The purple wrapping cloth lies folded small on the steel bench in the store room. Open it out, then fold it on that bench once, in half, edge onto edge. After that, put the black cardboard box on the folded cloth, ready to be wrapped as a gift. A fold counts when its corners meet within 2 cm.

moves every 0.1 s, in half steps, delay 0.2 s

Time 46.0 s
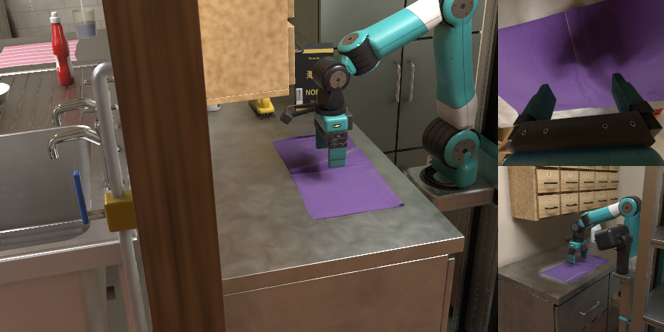C527 R537668577500600500483500599094e605584598

R497530515
R498518510
R500506503
hold
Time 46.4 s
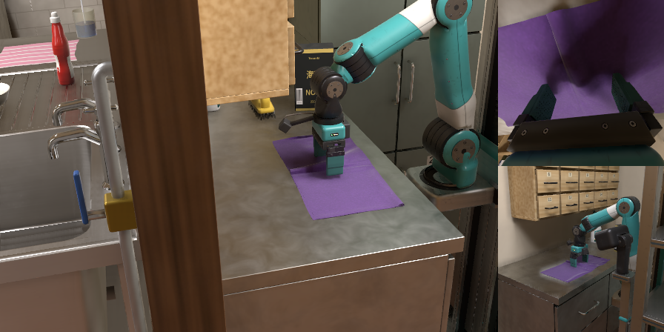C527 R537673579500600500482500598094e602584597

hold
R500500500
R500502500
R500506500
R500508500
R500506500
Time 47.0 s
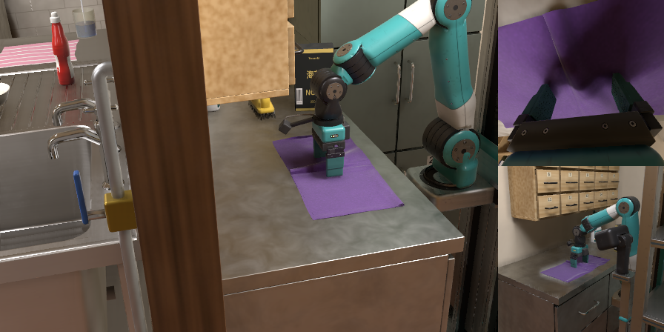C527 R537674579500600500482500598094e602584597

R500500500
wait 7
R500502500
R497504500500508500500
R492504499500518500500
